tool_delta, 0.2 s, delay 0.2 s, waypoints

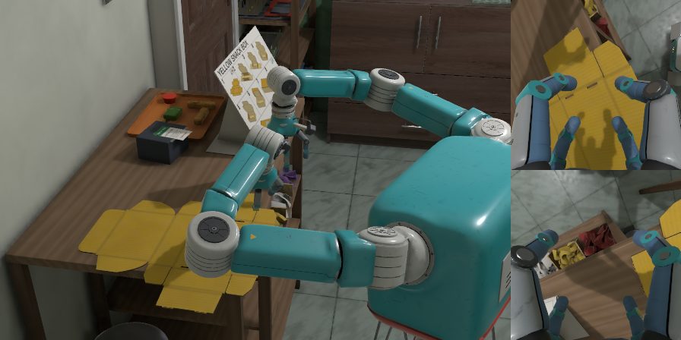R 58 854 1528, 0 100 0, -99 0 -11, 107, tips 0 -60 123, 60 0 123, 0 60 123, -61 0 123. L -16 834 1322, -10 87 49, 100 8 5, 60, tips 0 37 123, 37 0 123, 0 -37 123, -37 0 123. Base. Camera 953, -1 51 86, 100 2 0

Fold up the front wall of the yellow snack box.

R501500499500500500499t500500500i500500500m500500500r500500500 L500500499501500500499t500500499i500500500m500500500r499500500 B532491645
